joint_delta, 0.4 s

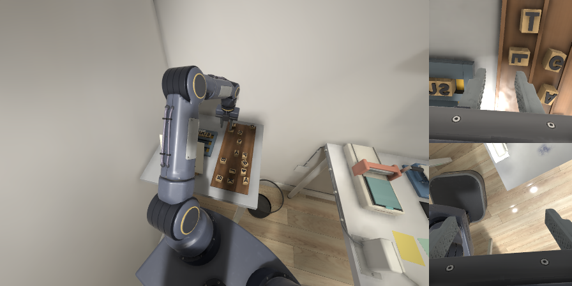R joints 33 -6 16 69 -19 110 -25, 296 -420 1235, 0 0 -100, 0 -100 0, 110. L joints 9 42 -6 75 -18 60 17, 550 343 872, -1 0 -100, 36 -93 0, 36. Torso joints 477. Base. Head 36 52. Camera 33 44 1484, 50 36 -79, 59 -81 0

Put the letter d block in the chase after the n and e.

L495545541434475535365500 B500500500 E499500
